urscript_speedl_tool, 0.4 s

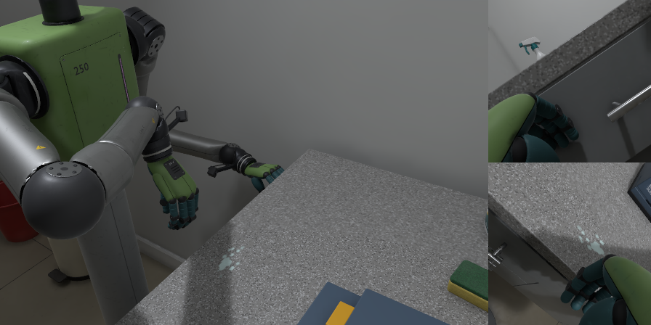R -175 575 730, -29 96 6, 80 27 -53, 26, tips 15 26 124, 21 67 125, 4 67 125, -12 68 121, -27 70 109. L 58 750 992, 48 68 -55, -49 73 48, 26, tips 15 -26 124, 21 -68 125, 4 -67 125, -13 -70 122, -28 -70 109. Camera 1536, -3 53 85, 100 5 0

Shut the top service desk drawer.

speedl(in_tool([0.000, 0.000, 0.000, 0.00, 0.00, 0.00]), a=5) # right
rq_move(185) # right
set_thumb([0.000, 0.000, 0.000]) # right
set_index([0.000, 0.000, 0.000]) # right
set_middle([0.000, 0.000, 0.000]) # right
set_ring([0.000, 0.000, 0.000]) # right
set_little([0.000, 0.000, 0.000]) # right
speedl(in_tool([-0.013, -0.036, 0.050, 0.40, -0.14, -0.07]), a=5) # left
rq_move(183) # left
set_thumb([0.000, 0.000, 0.000]) # left
set_index([0.000, 0.000, 0.000]) # left
set_middle([0.000, 0.000, 0.000]) # left
set_ring([0.000, 0.001, 0.004]) # left
set_little([0.000, 0.000, 0.000]) # left
